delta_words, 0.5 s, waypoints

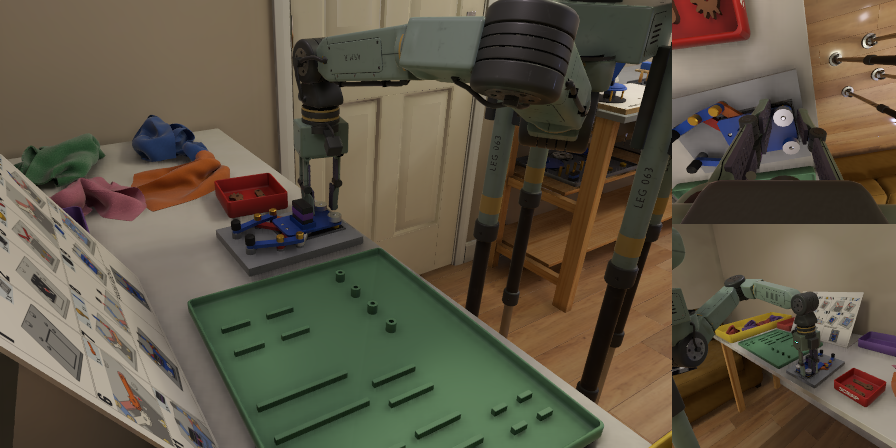R -24 385 852, 0 100 1, 95 0 31, 33. Camera 436, 0 45 89, 100 -1 0

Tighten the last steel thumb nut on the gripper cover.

R right 0 cw 29 close 19
